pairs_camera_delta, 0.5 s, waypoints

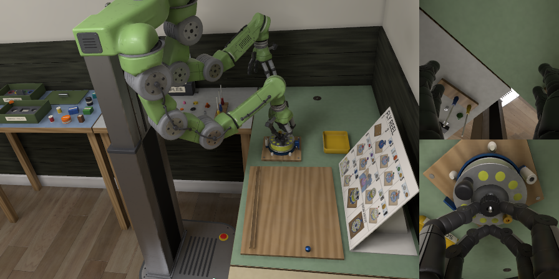R 306 -28 1637, 27 66 71, -75 -31 58, 21, tips 19 -17 146, 18 20 146, -18 5 145, -18 -5 146. L 245 -293 1846, 12 81 58, 54 44 -72, 126, tips 18 74 147, 18 -74 147, -18 -74 147, -18 74 147. Base. Camera 1041, -12 -81 -58

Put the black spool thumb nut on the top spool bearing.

R: position x=+0 y=+2 z=+1 grip=+6 thumb thumb_x=+0 thumb_y=-4 thumb_z=+0 index index_x=+0 index_y=+4 index_z=-1 middle middle_x=+0 middle_y=+4 middle_z=+0 ring ring_x=+0 ring_y=-4 ring_z=+0 | L: rotation rx=+0.0 ry=+0.0 rz=+0.0 | base forward=+0 left=+0 turn_left=+0.0
